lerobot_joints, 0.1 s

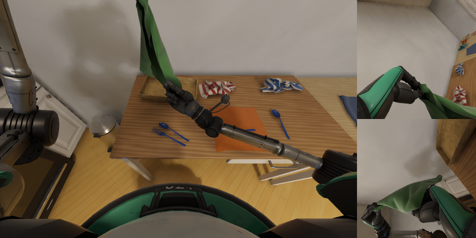R joints 34 45 -68 113 57 28 137, 422 31 1125, 5 63 77, 79 45 -42, 0, tips 14 42 124, 26 49 125, 3 44 124, -10 40 62, -21 40 55. L joints 57 31 -12 116 70 -75 -4, 495 91 1322, 46 -44 -77, -45 64 -63, 0, tips 17 -39 125, 24 -50 126, 7 -46 125, -10 -43 56, -22 -42 51. Torso joints 330. Base. Head 0 52. Camera 95 0 1377, 58 0 -82, 0 -100 0
{"right_j1.pos": 34.1, "right_j2.pos": 44.7, "right_j3.pos": -68.2, "right_j4.pos": 112.8, "right_j5.pos": 56.7, "right_j6.pos": 27.9, "right_j7.pos": 136.9, "right_grip.pos": 0, "right_thumb_x.pos": 13.9, "right_thumb_y.pos": 41.6, "right_thumb_z.pos": 124.1, "right_index_x.pos": 26.4, "right_index_y.pos": 48.6, "right_index_z.pos": 125.2, "right_middle_x.pos": 3.2, "right_middle_y.pos": 43.8, "right_middle_z.pos": 123.6, "right_ring_x.pos": -9.8, "right_ring_y.pos": 39.9, "right_ring_z.pos": 61.6, "right_little_x.pos": -20.6, "right_little_y.pos": 39.7, "right_little_z.pos": 55.1, "left_j1.pos": 56.5, "left_j2.pos": 30.8, "left_j3.pos": -11.9, "left_j4.pos": 115.7, "left_j5.pos": 69.9, "left_j6.pos": -75.1, "left_j7.pos": -4.2, "left_grip.pos": 0, "left_thumb_x.pos": 17.3, "left_thumb_y.pos": -38.9, "left_thumb_z.pos": 125.1, "left_index_x.pos": 24.3, "left_index_y.pos": -49.9, "left_index_z.pos": 125.6, "left_middle_x.pos": 7.4, "left_middle_y.pos": -46.2, "left_middle_z.pos": 124.9, "left_ring_x.pos": -10.2, "left_ring_y.pos": -43.1, "left_ring_z.pos": 56.0, "left_little_x.pos": -21.6, "left_little_y.pos": -41.7, "left_little_z.pos": 51.0, "t1.pos": 330.3, "forward.pos": 0.0, "left.pos": 0.0, "turn_left.pos": 0.0, "pan.pos": -0.1, "tilt.pos": 51.9}

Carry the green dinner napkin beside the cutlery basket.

{"right_j1.pos": 37.5, "right_j2.pos": 49.2, "right_j3.pos": -70.6, "right_j4.pos": 114.0, "right_j5.pos": 52.1, "right_j6.pos": 27.2, "right_j7.pos": 138.4, "right_grip.pos": 0, "right_thumb_x.pos": 16.6, "right_thumb_y.pos": 58.2, "right_thumb_z.pos": 117.7, "right_index_x.pos": 21.0, "right_index_y.pos": 38.1, "right_index_z.pos": 121.4, "right_middle_x.pos": 4.7, "right_middle_y.pos": 38.8, "right_middle_z.pos": 120.7, "right_ring_x.pos": -9.8, "right_ring_y.pos": 39.9, "right_ring_z.pos": 58.6, "right_little_x.pos": -20.6, "right_little_y.pos": 39.7, "right_little_z.pos": 53.1, "left_j1.pos": 55.4, "left_j2.pos": 31.7, "left_j3.pos": -11.2, "left_j4.pos": 115.0, "left_j5.pos": 72.4, "left_j6.pos": -76.1, "left_j7.pos": -6.8, "left_grip.pos": 0, "left_thumb_x.pos": 16.5, "left_thumb_y.pos": -59.2, "left_thumb_z.pos": 117.6, "left_index_x.pos": 20.6, "left_index_y.pos": -39.0, "left_index_z.pos": 121.5, "left_middle_x.pos": 5.2, "left_middle_y.pos": -38.5, "left_middle_z.pos": 120.3, "left_ring_x.pos": -10.3, "left_ring_y.pos": -43.3, "left_ring_z.pos": 56.0, "left_little_x.pos": -21.1, "left_little_y.pos": -41.5, "left_little_z.pos": 51.5, "t1.pos": 330.3, "forward.pos": -0.1, "left.pos": 0.0, "turn_left.pos": 0.0, "pan.pos": 0.0, "tilt.pos": 51.9}
